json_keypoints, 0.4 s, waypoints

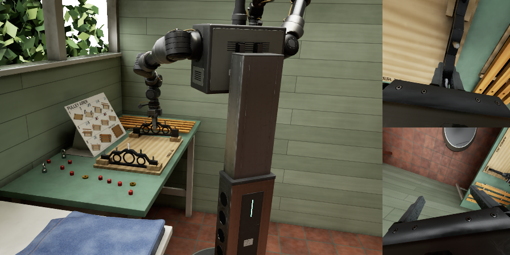R 431 -318 562, 0 0 -100, 0 100 0, 110. L 610 209 75, -3 -5 -100, 84 -54 0, 16. Base. Camera -1154 687 642, 89 -36 -30, -37 -93 3
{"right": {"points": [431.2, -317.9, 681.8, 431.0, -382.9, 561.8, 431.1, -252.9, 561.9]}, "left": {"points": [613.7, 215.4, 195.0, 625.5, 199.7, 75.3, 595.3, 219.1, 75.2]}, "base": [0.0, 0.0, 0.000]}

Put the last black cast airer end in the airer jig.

{"right": {"points": [429.4, -318.1, 682.3, 429.5, -383.0, 562.3, 429.5, -253.0, 562.4]}, "left": {"points": [618.2, 221.9, 193.8, 623.5, 210.7, 74.1, 606.3, 221.5, 74.0]}, "base": [-0.2, 0.0, 0.000]}
